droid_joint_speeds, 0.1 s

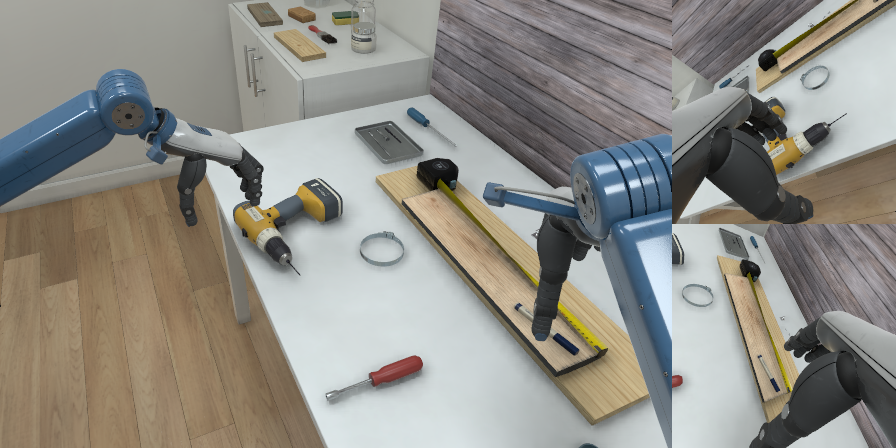R joints 50 60 -22 111 60 -95 29, 713 -448 272, 0 0 -100, 100 0 0, 136, tips 21 -15 175, 30 148 177, 6 149 178, -18 150 173, -40 147 146. L joints 65 37 -52 96 62 -77 12, 821 142 164, 0 1 -100, -81 58 0, 108, tips 21 -2 177, 30 -131 178, 6 -132 178, -18 -132 173, -39 -136 152. Torso joints 255. Camera 130 -368 787, 72 29 -63, 37 -93 0

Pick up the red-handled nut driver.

[-0.01, 0.00, 0.00, 0.00, 0.00, 0.00, 0.00, 0.00, 0.000, 0.000, 0.000, 0.000, 0.000, 0.000, 0.000, 0.000, 0.000, 0.000, 0.000, 0.000, 0.000, 0.000, 0.000, 0.15, -0.32, -0.21, -0.22, 0.69, 0.11, -1.02, 0.34, -0.001, -0.032, 0.000, 0.000, 0.029, 0.000, 0.000, 0.034, 0.000, 0.000, 0.044, 0.000, 0.005, 0.024, 0.010, 0.001]
